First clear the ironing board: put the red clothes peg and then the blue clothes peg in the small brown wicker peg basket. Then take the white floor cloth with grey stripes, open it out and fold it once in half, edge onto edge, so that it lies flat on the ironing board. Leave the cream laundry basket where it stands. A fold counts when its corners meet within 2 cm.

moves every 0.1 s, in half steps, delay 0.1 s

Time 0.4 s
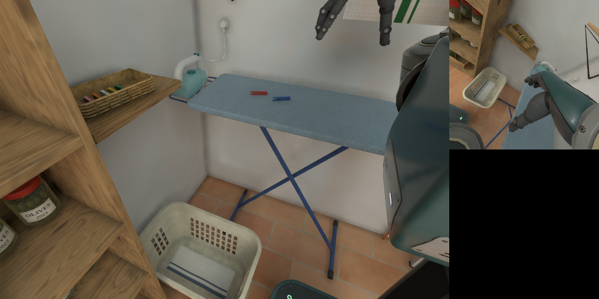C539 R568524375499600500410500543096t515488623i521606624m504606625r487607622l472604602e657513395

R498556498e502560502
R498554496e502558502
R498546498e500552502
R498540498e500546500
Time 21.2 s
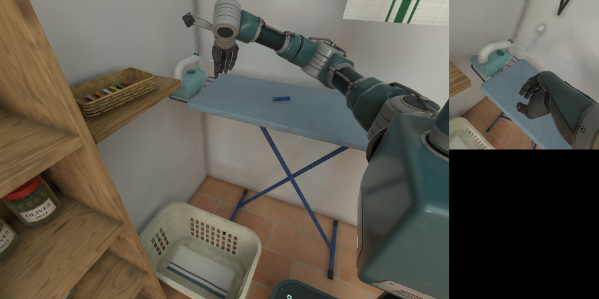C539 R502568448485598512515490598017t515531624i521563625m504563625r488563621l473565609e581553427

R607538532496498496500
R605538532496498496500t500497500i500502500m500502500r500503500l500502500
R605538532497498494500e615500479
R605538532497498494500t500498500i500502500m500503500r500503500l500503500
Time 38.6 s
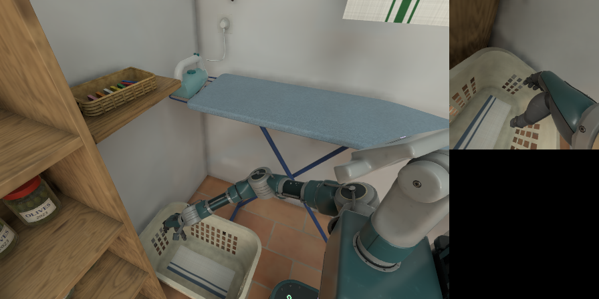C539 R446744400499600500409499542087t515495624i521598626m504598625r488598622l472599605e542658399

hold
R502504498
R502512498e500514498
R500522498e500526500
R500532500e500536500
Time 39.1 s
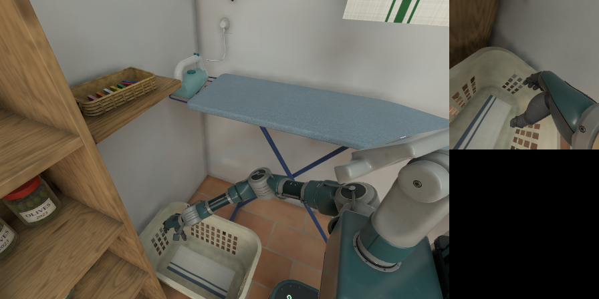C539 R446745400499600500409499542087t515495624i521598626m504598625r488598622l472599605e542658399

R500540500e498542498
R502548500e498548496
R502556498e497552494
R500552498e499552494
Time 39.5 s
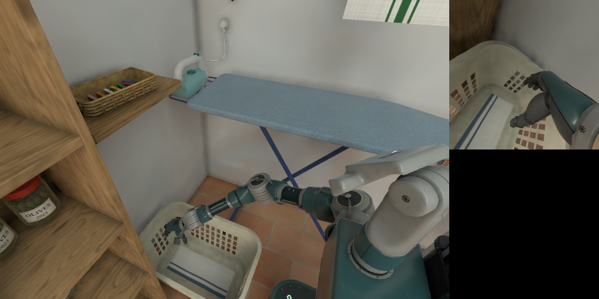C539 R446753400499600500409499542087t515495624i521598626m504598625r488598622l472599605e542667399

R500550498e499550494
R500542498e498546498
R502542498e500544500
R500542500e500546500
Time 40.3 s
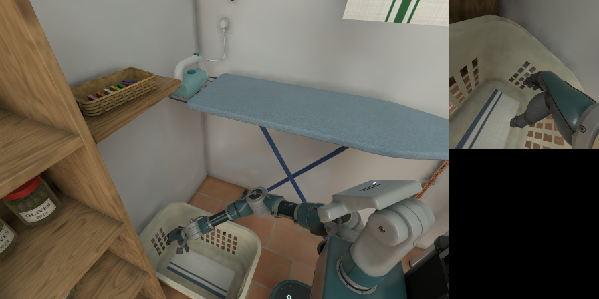C539 R446773400499600500409499542087t515495624i521598626m504598625r488598622l472599605e541686398

R500546498e500548498
R502546500e500548498
R502540500e500546500
R500540500e500544500
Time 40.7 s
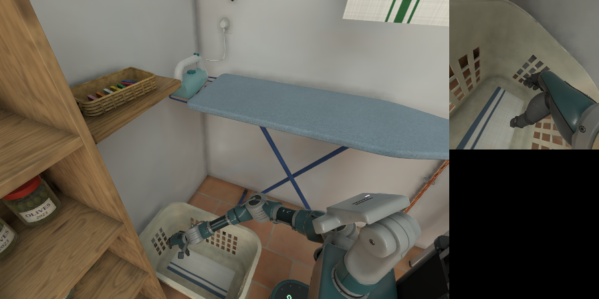C539 R446783400499600500409499542087t515495624i521598626m504598625r488598622l472599605e541696398

R500544498e498546498
R500546498e498548496
R500542498e500546498
R500544500e500546498
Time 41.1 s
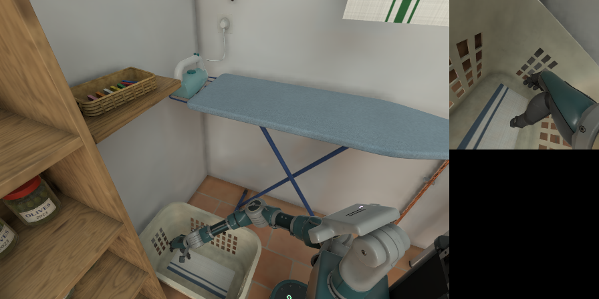C539 R446792400499600500409499542087t515495624i521598626m504598625r488598622l472599605e542705398

R502542500e500544500
R502542500e500544500
R500536500e500542502
R500530500e502538504
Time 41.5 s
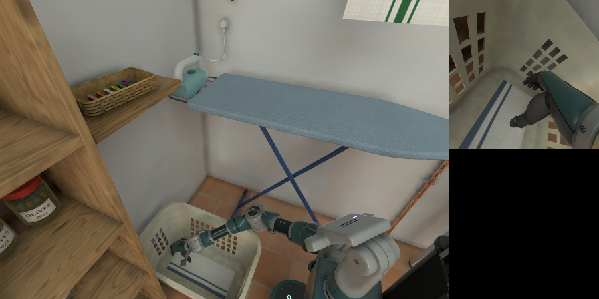C539 R446801400499600500409499542087t515495624i521598626m504598625r488598622l472599605e542714399

R500518500e502524504
hold
hold
hold
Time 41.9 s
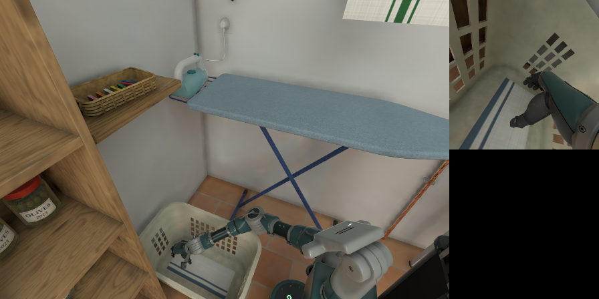C539 R446805400499600500409499542087t515495624i521598626m504598625r488598622l472599605e542719400

hold
R499512506
R498524514
R496544522
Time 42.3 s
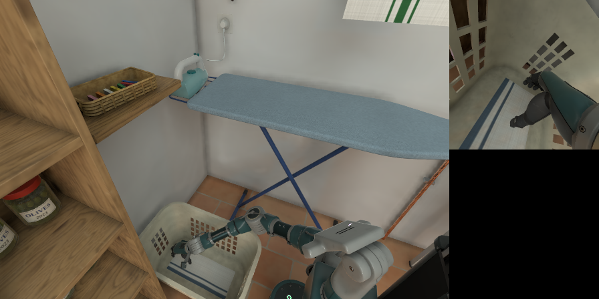C539 R446806400499600500409499542087t515495624i521598626m504598625r488598622l472599605e542719399

R495554524
R498552516
R499538508502500502500
R500520500
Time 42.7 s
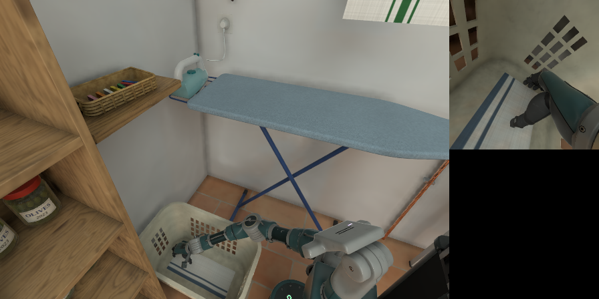C539 R445815405499600500409499542087t515495624i521598626m504598625r488598622l472599605e538724392

hold
hold
hold
hold
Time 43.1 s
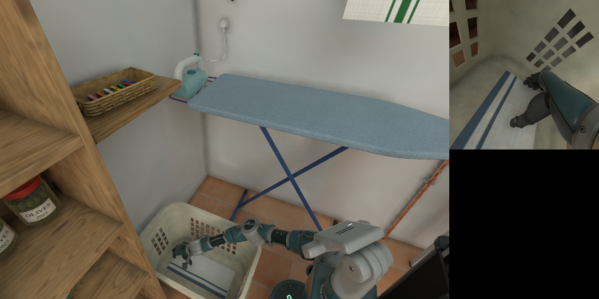C539 R445818405498600501409498542087t515495624i521598626m504598625r488598622l472599605e537725390

hold
R502500500
hold
hold
R500498500
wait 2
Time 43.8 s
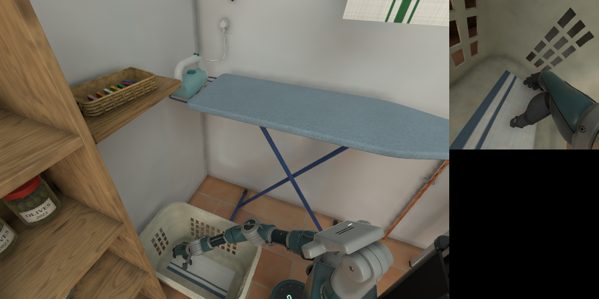C539 R445818405498600501409498542087t515495624i521598626m504598625r488598622l472599605e538725389

hold
R502502498
R502506498
R500510500
R500510500
R502510500
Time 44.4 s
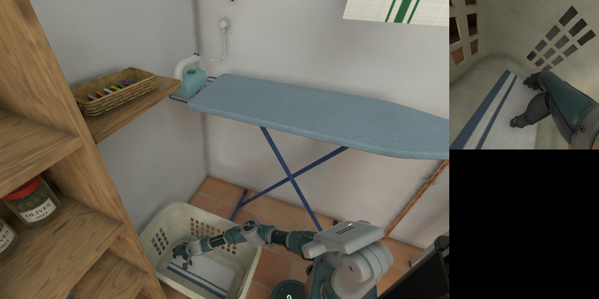C539 R445819405498600501409498542087t515495624i521598626m504598625r488598622l472599605e537726388

R502508500
R500508498
R502510498
hold
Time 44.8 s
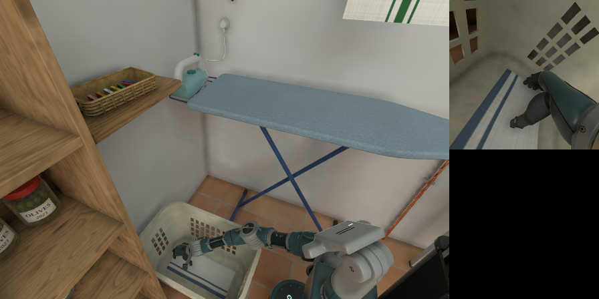C539 R445821405498600501409498542088t515494624i521598626m504597625r488598622l472599605e536727386

Rm501502501
Rt501503501i500501500
R504508498i500501499
Rt501504501m501503501
hold
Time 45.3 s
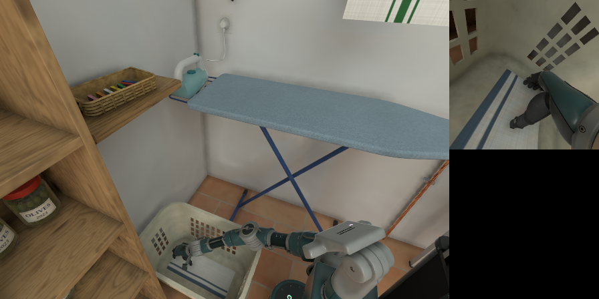C539 R444821405498600501409498542089t515493624i521598625m504597625r488598622l472599605e536727385

R506508497t501505501
Rm500504501
hold
hold
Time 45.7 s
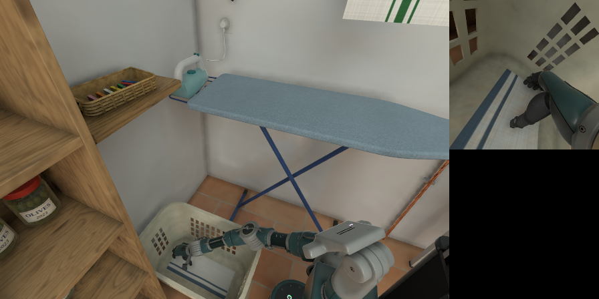C539 R445821405498600501409497542088t515495624i521598625m504598626r488598622l472599605e536727385

Ri500498501m500501500r500496500l500498501
R506506499t500510502i500493501m500498500r500494500l500494503
Rt501519502i499489501m500496500l500495502
R506506499t501526501i499487501m500493500r500497500
Rt501524500m500493500r500498500l500499501
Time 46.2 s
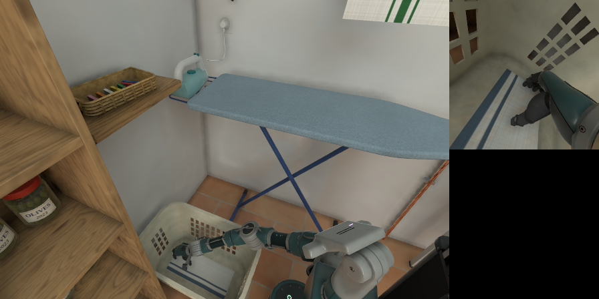C539 R445820405498600501409498542077t515501626i521590626m504596625r488593621l472593608e536727386

Rt501520499i500492500m500494500r500497500l500498501
R504508500500500500500t501516498i500493499m500494500r500494500l500495502
Rt501516497i500491498m500492499r500493500l500493501
R502506500500500498500t502518496i500488498m500489499r500491500l500491501
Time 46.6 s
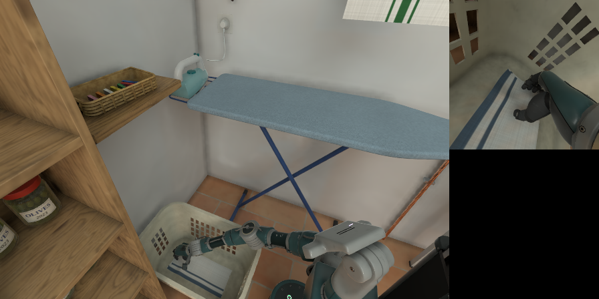C539 R445820405499600500409499542054t515517625i520582626m504590625r488588621l472590609e536727386

Rt501514497i500488498m500487499r500488500l500489500
R504506498t500508498m500489500r500489500l500490500
R506508499t499500500i500496500m500491500r500490500l500491500
Rt500497501r500493500l500493500
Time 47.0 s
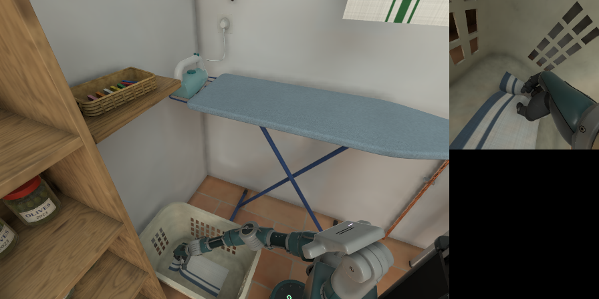C539 R445821405499600500409499542028t516530622i520569624m504579624r488575622l472576610e535727385

R506508499t500496502r500495500
Rt500495502i501501501m500496501r500497500l500497500
Rr500497500l500498500
R508510497500500498500t499496501r500499500
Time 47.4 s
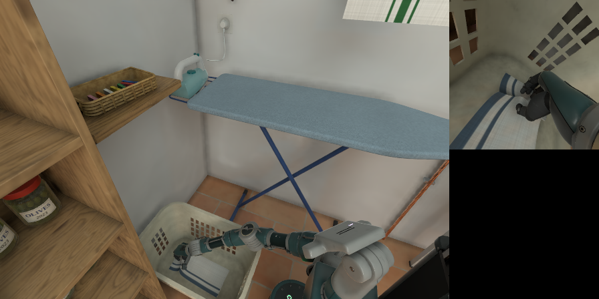C539 R444821405499600500409499542029t516527624i521568625m504575625r488568621l472570610e535727385

Rt499494500i500504500m500499500r500503500l500503500
R508510497t499492501i500506501m500500501r500508500l500507500
R508510497500500498500t499492501i500507501m500501501r500508500l500508500
Rt500492501i500507501
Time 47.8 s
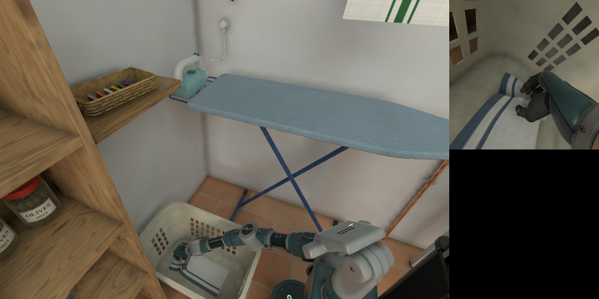C539 R444820405499600501409499542034t515524624i521570625m504575625r488573622l472575610e535727385

Rt500493501i500508501
Rt500492501
R508508499i500508500
Rt500499500i500501500m500499500r500496500l500496500
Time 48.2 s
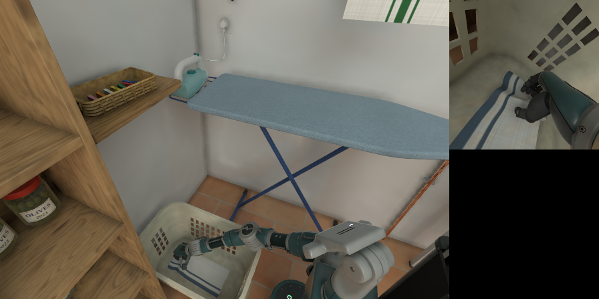C539 R444820405499600501409498542040t515520624i521573625m504576625r488576622l472578610e535727385

Rt500510498i500495499m500498499r500493500l500493500
Rt501519496i500488498m500495499
Rt502524494i500486497m500494499
Ri500489498
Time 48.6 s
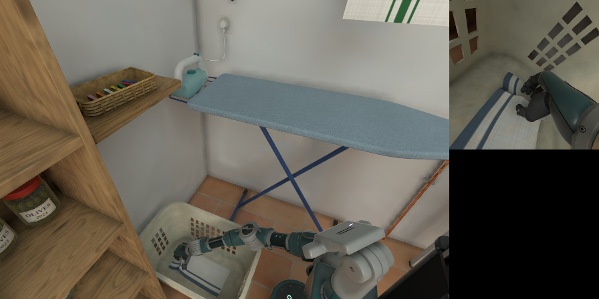C539 R445821405499600501409499542025t516530622i521569624m504573624r488570622l472572610e535727385

Rt501511497i500492499m500496500r500497500l500498500
R504506496t500506498i500494499m500495500r500496500l500496500
R504508496t500506499i500494499r500496500
R506508497500500500500t500504499r500496500l500496500
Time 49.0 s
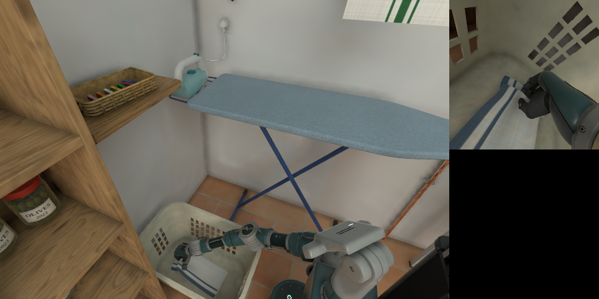C539 R444821405499600501409499542009t516541620i521562623m504568623r488566622l472569610e535727385

Rt500500501i500498500m500499501
Rt500506498i499494499m500497500r500497500l500497500
Rt501508498i499492499m500496500
Rt501509497i500492498
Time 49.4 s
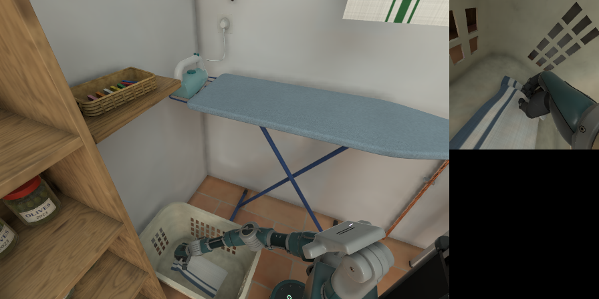C539 R444821405498600501409498542007t516541620i521561624m504566624r488563622l472565610e535727385

Ri500492498m500496500r500498500l501498500
Rt501506498r500498500
Rt500503500i500495499m500499500l500498500
Rt500500501i500496499r500499500
